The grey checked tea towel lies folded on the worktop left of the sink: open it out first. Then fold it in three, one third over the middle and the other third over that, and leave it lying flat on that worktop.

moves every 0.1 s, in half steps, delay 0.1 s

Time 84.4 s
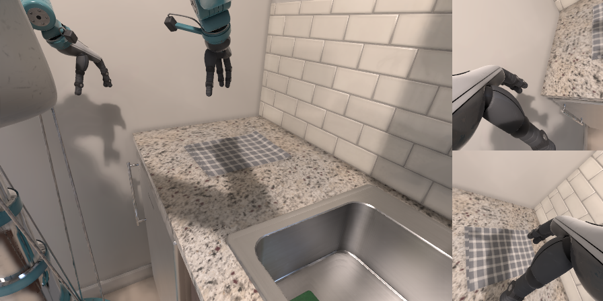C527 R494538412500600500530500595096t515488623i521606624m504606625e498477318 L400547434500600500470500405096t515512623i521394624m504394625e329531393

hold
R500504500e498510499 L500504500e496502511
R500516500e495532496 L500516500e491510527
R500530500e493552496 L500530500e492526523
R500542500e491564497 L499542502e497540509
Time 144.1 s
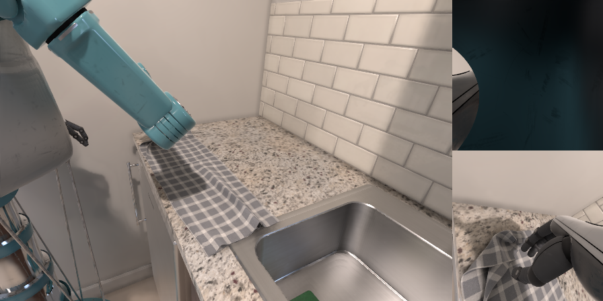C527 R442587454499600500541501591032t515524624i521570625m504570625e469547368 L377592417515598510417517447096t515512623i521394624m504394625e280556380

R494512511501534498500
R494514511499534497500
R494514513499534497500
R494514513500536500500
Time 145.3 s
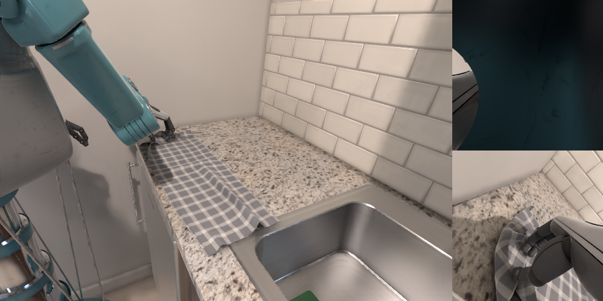C527 R439599459500600500586500551032t515524624i521570625m504570625e448552379 L377592417515598510417518447096t515512623i521394624m504394625e280556380

hold
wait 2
R500500500t500501500
Rt500506500i500496500m500495500
hold
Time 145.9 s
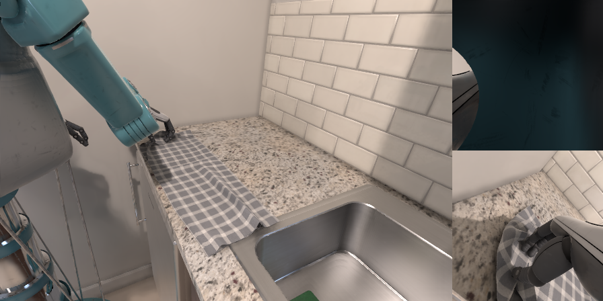C527 R439600459500600500586500551031t515524624i521570625m504570625e448552379 L377592417515598510417518447096t515512623i521394624m504394625e280556380

Ri500496500
Rt500505500i500496500m500495500
Ri500496500m500495500
Rt500504500i500495500m500495500
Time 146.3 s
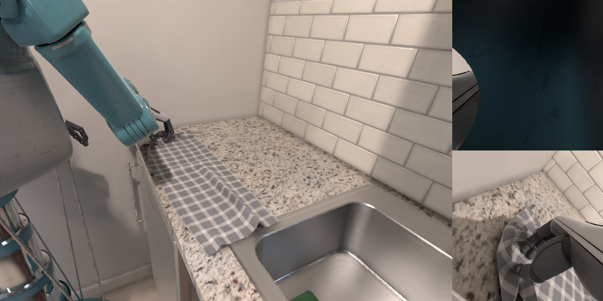C527 R439600459500600500586500551019t516530625i521565625m504564625e448552379 L377592417515598510417518447096t515512623i521394624m504394625e280556380

Rt500505500i500495500m500495500
Rt500505500i500495500m500495500
Rt500505500i500495500m500495500
Rt500505500i500495500m500495500
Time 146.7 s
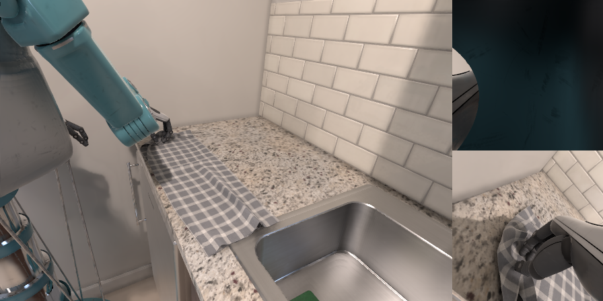C527 R439600459500600500586500551009t515535625i521559626m504558625e448552379 L377592417515598510417518447096t515512623i521394624m504394625e280556380

Rt500506500i500494500m500495500
Rt500507499i500493499m500495500
Rt500508499i500492499m500495500
Ri500495499m500495500
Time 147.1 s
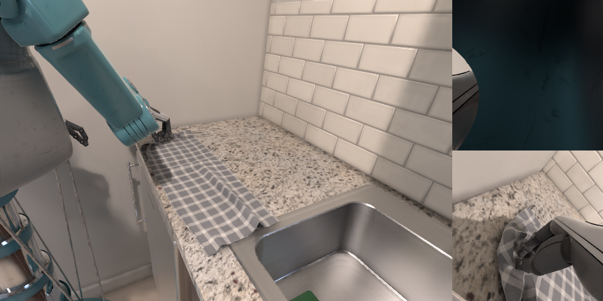C527 R439600459500600500586500551001t515538625i522556626m504552626e448552379 L377592417515598510417518447096t515512623i521394624m504394625e280556380

Rt501510497i499493498m500497499
Rt502523491i498485494m501493496
Rt503533485i497478490m501490494
Rt503535483i498476489m501488493
Ri497477489
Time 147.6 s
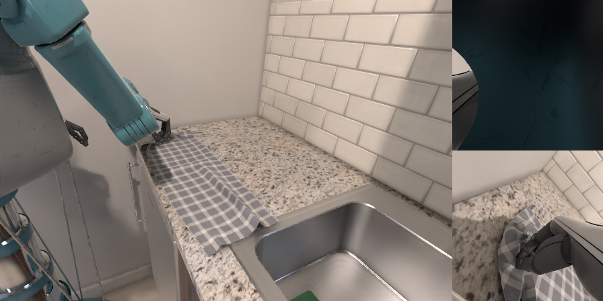C527 R439600459500600500586500551000t516538626i522554626m504551626e448552379 L377592417515598510417518447096t515512623i521394624m504394625e280556380

hold
Rm503489494
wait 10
R497492501
R494480504502496501500
